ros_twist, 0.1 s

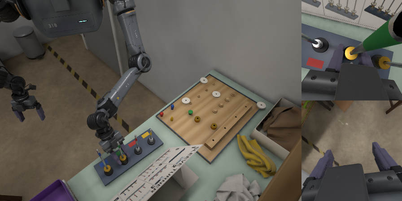R 303 -301 832, 25 -5 -97, -18 -98 0, 94. L 621 114 804, 54 32 -78, 50 -86 0, 38. Base. Camera 996 168 1632, -62 14 -77, 25 97 -2

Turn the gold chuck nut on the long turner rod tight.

right_twist: {linear: {x: 0.000, y: 0.000, z: 0.000}, angular: {x: 0.00, y: 0.00, z: 0.00}}
right_gripper: {position: 0.094}
left_twist: {linear: {x: 0.000, y: 0.000, z: 0.000}, angular: {x: 0.00, y: 0.00, z: 0.00}}
left_gripper: {position: 0.042}
cmd_vel: {linear: {x: 0.000, y: 0.000}, angular: {z: 0.00}}
